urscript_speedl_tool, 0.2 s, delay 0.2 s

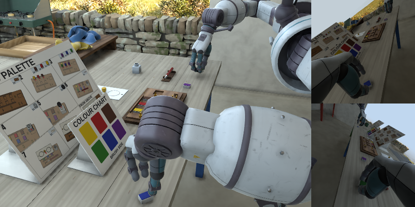R 217 500 1286, 0 100 0, -64 0 -77, 17, tips 21 38 153, 30 75 155, 6 77 154. L -23 479 502, 0 100 0, 46 0 -89, 39, tips 21 -28 153, 30 -88 154, 5 -88 154. Base. Camera 540, 0 48 88, 100 1 0

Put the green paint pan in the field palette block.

speedl(in_tool([0.016, 0.109, -0.071, -0.01, -0.01, -0.06]), a=5) # right
rq_move(250) # right
set_thumb([0.000, 0.000, 0.000]) # right
set_index([0.000, 0.000, 0.000]) # right
set_middle([0.000, 0.000, 0.000]) # right
speedl(in_tool([0.000, 0.000, 0.000, 0.00, 0.00, 0.00]), a=5) # left
rq_move(170) # left
set_thumb([0.000, 0.000, 0.000]) # left
set_index([0.000, 0.000, 0.000]) # left
set_middle([0.000, 0.000, 0.000]) # left
set_base([0.000, 0.000, 0.00])
